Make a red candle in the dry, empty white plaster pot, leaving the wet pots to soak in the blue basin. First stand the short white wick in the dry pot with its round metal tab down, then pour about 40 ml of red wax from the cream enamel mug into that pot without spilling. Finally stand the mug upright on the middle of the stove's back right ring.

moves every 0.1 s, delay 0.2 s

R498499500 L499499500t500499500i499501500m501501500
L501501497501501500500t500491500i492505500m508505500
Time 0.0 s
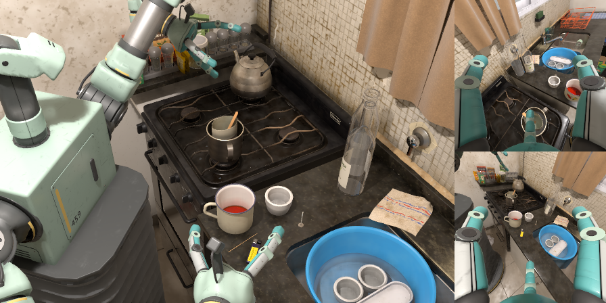C543 R503676370522533592589531468142t500418647i571541647m429541647e443706299 L494675527586536464474470408142t500582647i571459647m429459647e472605508

L504506493503504500500t500488500i490506500m510506500
L511513486507508501500t500489500i490505500m510505500
L518522478511512501500t500492500i490505500m510505500
L525529471515515502500t500494500i490505500m510505500
L529533467517517502500t500495500i490506500m510506500
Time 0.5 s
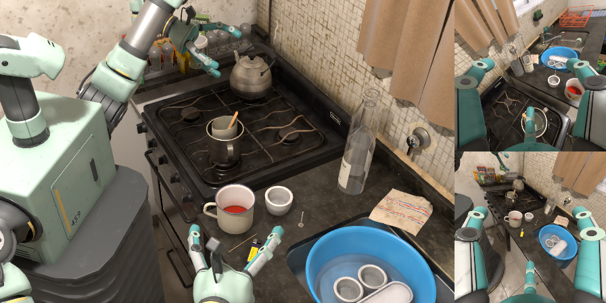C543 R503676370522533592589531467142t500418647i571541647m429541647e443706299 L496677525584538462470473408123t500569647i560465647m440465647e477608506

L530535465518519502500t500495500i491506500m509506500
L530535465518519502500t500493500i490506500m510506500
L529535464518520502500t500492500i490506500m510506500
L529536464518519502500t500491500i490506500m510506500
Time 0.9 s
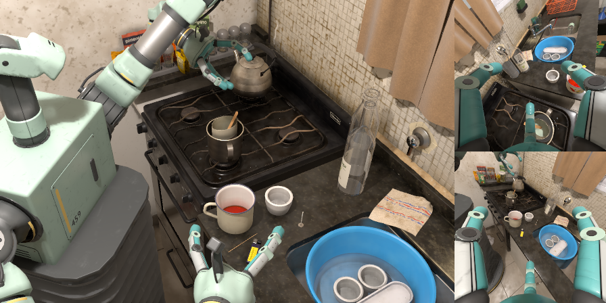C543 R503676370522533592589531467142t500418647i571541647m429541647e443706299 L505687515576546455455488412100t500563647i549472647m452472647e490616496

L530536464518519502500t500492500i490506500m510506500
L530536464518519503500t500492500i490506500m510506500e533541437
L531536464518519503500t500492500i489506500m511506500
L531537463518519502500t500489500i494503500m506503500
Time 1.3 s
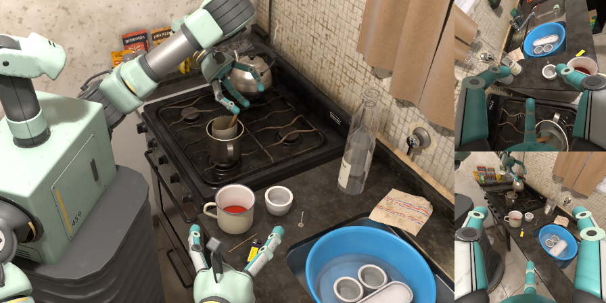C543 R503676370522533592589531467142t500418647i571541647m429541647e443706299 L514699505565557450438503422075t500552647i537479647m463479647e502626481

L532539462518519502500t500488500i495503500m505503500
L532542461518519502500t500488500i497502500m503502500
L533545460518519502500t500499499i497502499m503502499
L534549460518519502500t500493498i489507496m511507496
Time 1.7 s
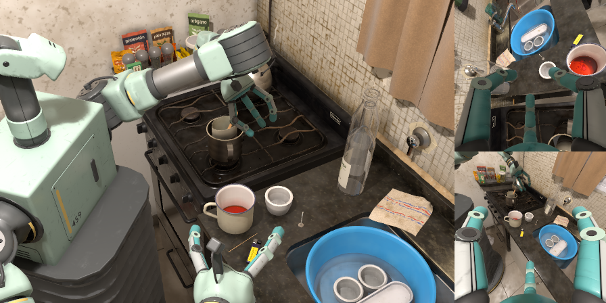C543 R503676370522533592589531467142t500418647i571541647m429541647e443706299 L522709495555567450425513435056t500541647i529483647m471483647e507636466

L534551459517519502500t500495500i499500500m501500500
L534553459516518502500t500491499i493504498m507504498
L531551462515516502500t500485496i486508494m514508494
L528548466513514501500t500498500i499500500m501500500
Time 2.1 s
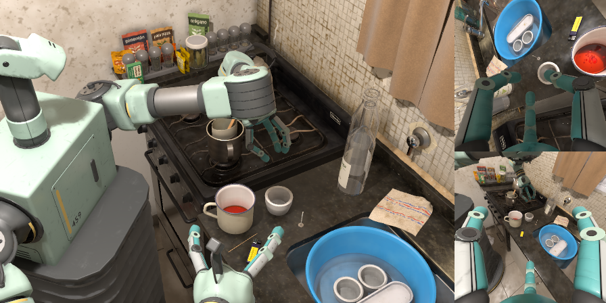C543 R503676370522533592589531468142t500418647i571541647m429541647e443706299 L533725482542578454412522457040t500532646i523487645m477487645e508655442

L522539473510510500500t500504502i508495503m492495503
L516529480507507500500
L509518488504504500500t500504501
hold
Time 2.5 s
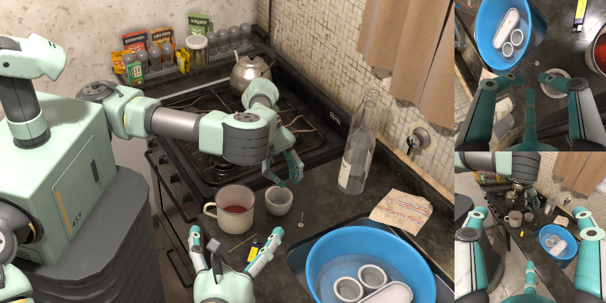C543 R503676370522533592589531468142t500418647i571541647m429541647e443706299 L542740472535585459407525473036t500528646i522487646m478487646e505669431

L501503498501501500500i501500500m499500500
hold
hold
hold
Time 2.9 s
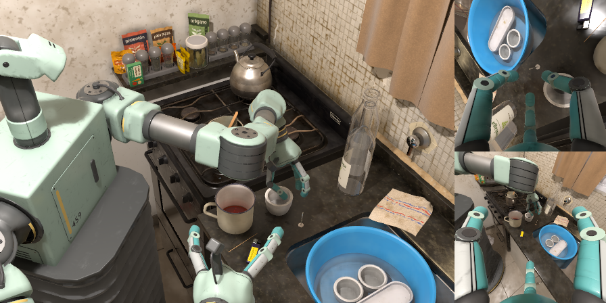C543 R503676370522533592589531468142t500418647i571541647m429541647e443706299 L543743469533586461406526476045t500531647i526485647m474485647e504671429

hold
hold
L499498502
L498498503
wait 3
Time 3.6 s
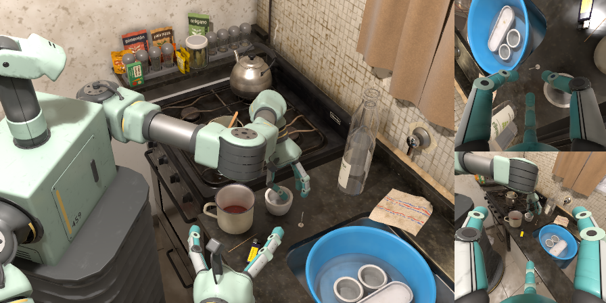C543 R503676370522533592589531468142t500418647i571541647m429541647e443706299 L543743469533586461406526476045t500531647i526485647m474485647e504671429

hold
L500502500t500495500i495503500m505503500
L502506498
L504514494t500495500
L507521491t500495500i496502500m504502500
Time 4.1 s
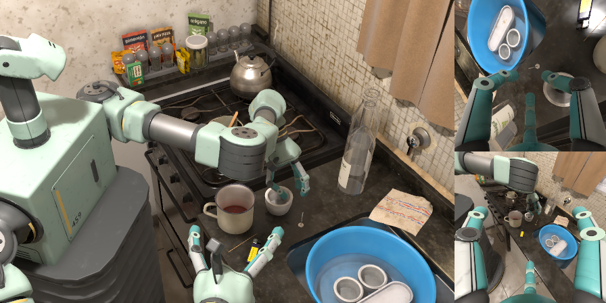C543 R503676370522533592589531468142t500418647i571541647m429541647e443706299 L543743470533586461406526476040t500528647i524486647m476486647e504671429

L508526489t500494498i493504497m508504497
L509528488t500497500i498501500m502501500
L508527489t500494498i492505497m508505497
L507523490t500502501i502499501m498499501
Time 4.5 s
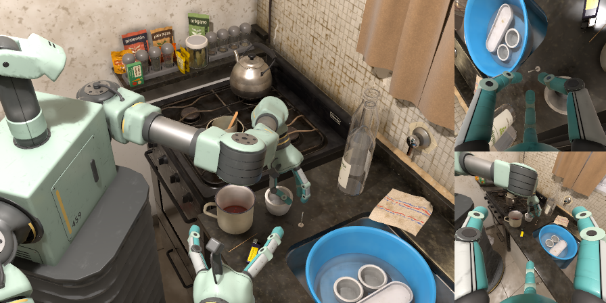C543 R503676370522533592589531468142t500418647i571541647m429541647e443706299 L546749467533586461406526477026t500522646i518490646m482490646e504677428

L505518493t500501501i502499501
L504512495500500499500
hold
hold
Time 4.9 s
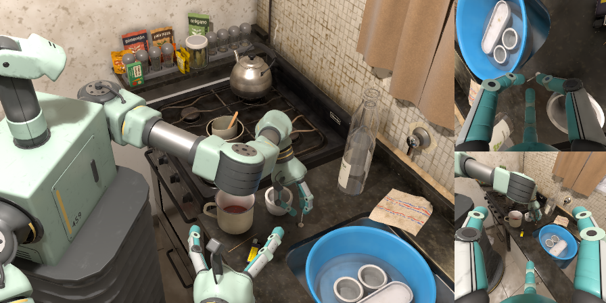C543 R503676370522533592589531468142t500418647i571541647m429541647e443706299 L548756464533586461406526477026t500522646i518490646m482490646e503681427

hold
hold
Lt500495500i496502500m503502500
Lm504502500
Lt500495500i495502500
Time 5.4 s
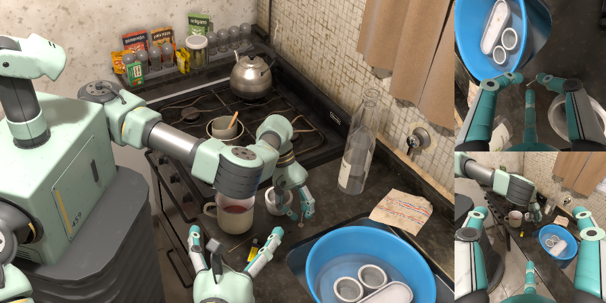C543 R503676370522533592589531468142t500418647i571541647m429541647e443706299 L548758463534586461406526477027t500521647i519489647m481489646e503682426

Lt500495500i495503500m504502500
Lt500495500i496503500m504502500
Lt500495500i495503500m504502500
Lt500495500i495503500m504502500
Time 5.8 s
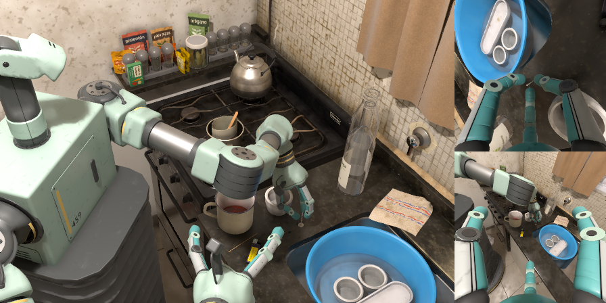C543 R503676370522533592589531468142t500418647i571541647m429541647e443706299 L548758463534586461406526477016t500515647i514492647m485491646e503682426

Lt500495500i495503500m504503500
Lt500495500i495503500m504503500
Lt500495500i495503500m504503500
L499498501m505503500
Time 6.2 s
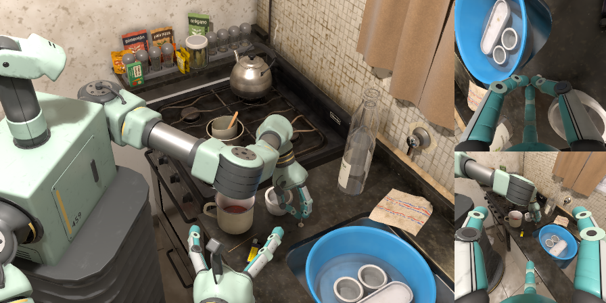C543 R503676370522533592589531468142t500418647i571541647m429541647e443706299 L548758463534586461406526477004t500509647i508495647m490494647e503682426

L498493502501501501500t500497498i496502497m504502498
L498486503502503501500t500496497i493504495m506504496
L496473504505506503500
L495461506507509504500i495502497
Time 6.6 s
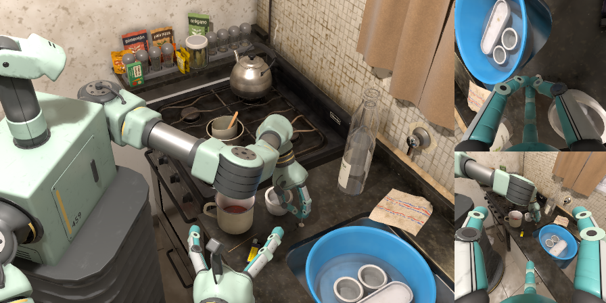C543 R503676370522533592589531468142t500418647i571541647m429541647e443706299 L548757463533586461406526477000t500506647i506497647m492495648e503681426

L491455509510512506500
L487456513513514507500
L483466517514516508500
L480478522515517508500
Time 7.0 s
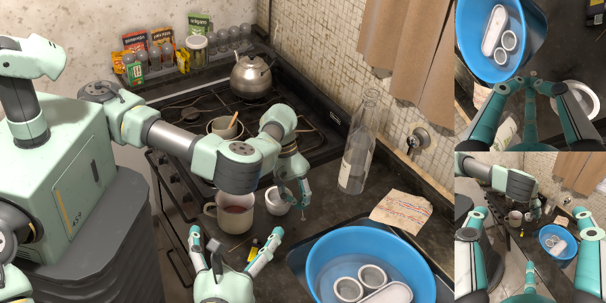C543 R503676370522533592589531468142t500418647i571541647m429541647e443706299 L547747465526590465404523487000t500506646i505497646m492496647e502675425

L478490524515517508500
L477497525515517508500
L478500524513516508500
L481501521512514507500
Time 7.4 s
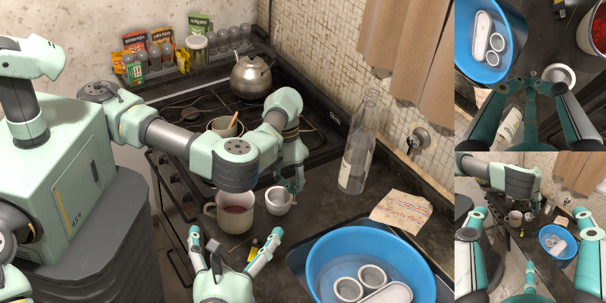C543 R503676370522533592589531468142t500418647i571541647m429541647e443706299 L541741471514596476402516507000t500506646i505497646m492496647e501676424

L485501516509510505500
L489501512506507503500
L493500507504504502500i496501498m506503496
hold
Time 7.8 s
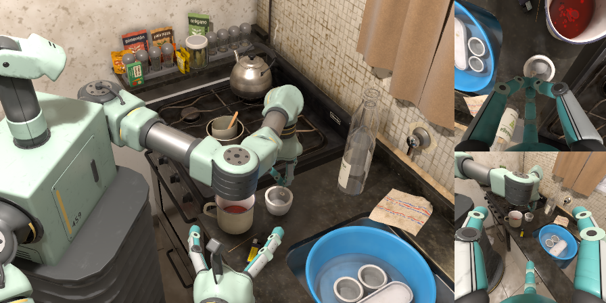C543 R503676370522533592589531468142t500418647i571541647m429541647e443706299 L535741477505599486403508522000t500506646i505497646m492496647e501681423

hold
hold
hold
L500505501499500499500
